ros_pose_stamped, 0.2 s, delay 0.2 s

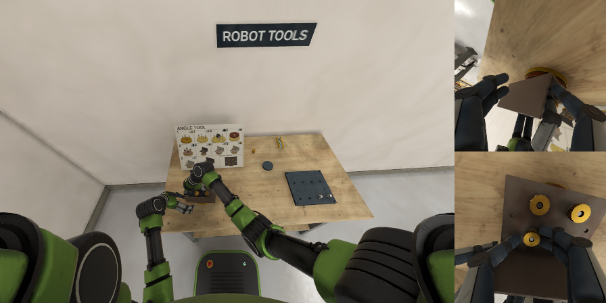R 451 176 70, 0 -1 -100, 27 -96 1, 30, tips 0 -24 145, 12 23 147, -12 23 147. L 393 210 87, 17 -61 -77, 76 58 -29, 69, tips 0 44 145, 12 -42 146, -12 -42 147. Base. Head 0 52. Camera 107 2 887, 62 0 -78, 0 -100 0
right_pose: {position: {x: 0.4508, y: 0.1756, z: 0.0698}, orientation: {x: 0.991, y: 0.136, z: 0.000, w: 0.003}}
right_gripper: {position: 0.0302}
right_thumb: {thumb_x: 0.0000, thumb_y: -0.0240, thumb_z: 0.1454}
right_index: {index_x: 0.0115, index_y: 0.0233, index_z: 0.1467}
right_middle: {middle_x: -0.0115, middle_y: 0.0232, middle_z: 0.1465}
left_pose: {position: {x: 0.3926, y: 0.2102, z: 0.0865}, orientation: {x: 0.375, y: 0.864, z: -0.260, w: 0.213}}
left_gripper: {position: 0.0691}
left_thumb: {thumb_x: 0.0000, thumb_y: 0.0439, thumb_z: 0.1454}
left_index: {index_x: 0.0115, index_y: -0.0423, index_z: 0.1465}
left_middle: {middle_x: -0.0115, middle_y: -0.0423, middle_z: 0.1465}
base: {forward: 0.0000, left: 0.0000, turn_left: 0.000}
head: {pan: 0.001, tilt: 0.901}

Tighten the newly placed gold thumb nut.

right_pose: {position: {x: 0.4511, y: 0.1752, z: 0.0679}, orientation: {x: 0.991, y: 0.137, z: 0.000, w: 0.000}}
right_gripper: {position: 0.0153}
right_thumb: {thumb_x: 0.0000, thumb_y: -0.0161, thumb_z: 0.1454}
right_index: {index_x: 0.0115, index_y: 0.0154, index_z: 0.1467}
right_middle: {middle_x: -0.0115, middle_y: 0.0154, middle_z: 0.1466}
left_pose: {position: {x: 0.3930, y: 0.2100, z: 0.0865}, orientation: {x: 0.375, y: 0.864, z: -0.260, w: 0.213}}
left_gripper: {position: 0.0693}
left_thumb: {thumb_x: 0.0000, thumb_y: 0.0432, thumb_z: 0.1455}
left_index: {index_x: 0.0115, index_y: -0.0427, index_z: 0.1465}
left_middle: {middle_x: -0.0115, middle_y: -0.0427, middle_z: 0.1465}
base: {forward: 0.0000, left: -0.0001, turn_left: 0.000}
head: {pan: -0.001, tilt: 0.901}
